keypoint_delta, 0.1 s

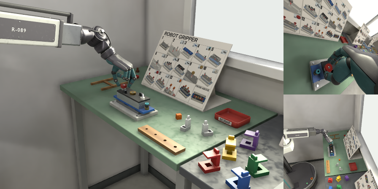R -75 433 1183, -1 100 0, 99 1 -15, 33, tips 14 23 121, 24 72 123, 6 72 122, -8 30 73, -18 31 64. Base. Camera 529, 0 38 93, 100 0 0

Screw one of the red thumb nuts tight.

R499503499506500483495499520t501501501i500499501m500500500r500501503l500501506 B500500500
